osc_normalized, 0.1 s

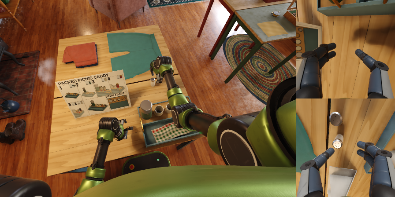R 673 -209 914, -1 0 -100, -95 -31 1, 56, tips 0 -37 145, 12 36 147, -12 36 147. L 369 76 858, 45 -22 -87, -89 -4 -45, 48, tips 0 33 146, 12 -31 147, -12 -32 147. Base. Camera 96 -15 1743, 45 -11 -89, -23 -97 0

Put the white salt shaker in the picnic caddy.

[0.010, 0.005, -0.031, 0.000, 0.000, 0.000, 0.10, 0.000, 0.000, 0.000, 0.000, 0.000, 0.000, 0.000, 0.000, 0.000, 0.000, 0.002, 0.000, 0.000, 0.000, 0.000, 0.24, 0.000, 0.000, 0.000, 0.000, 0.000, 0.000, 0.000, 0.000, 0.000, 0.000, 0.000, 0.000]
